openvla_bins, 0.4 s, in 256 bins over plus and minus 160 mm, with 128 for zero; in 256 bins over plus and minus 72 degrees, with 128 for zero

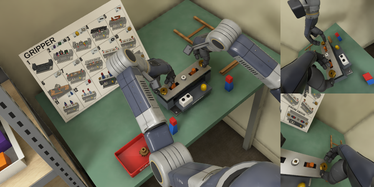R 220 -119 1079, 16 59 79, -31 -73 61, 30, tips 18 25 124, 23 70 125, 6 71 125, -10 41 59, -22 41 54. L 76 -23 1025, 16 59 79, -74 60 -30, 34, tips 16 -22 124, 24 -71 125, 6 -71 126, -10 -40 66, -22 -39 58. Base. Camera 940, -16 -59 -79

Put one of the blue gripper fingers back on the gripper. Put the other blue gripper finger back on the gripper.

140 123 108 123 119 128 90 127 127 128 129 127 128 128 129 128 128 128 131 128 128 129 130 139 108 121 116 91 95 128 128 128 128 127 128 128 126 128 128 128 128 128 128 128 128 128 128
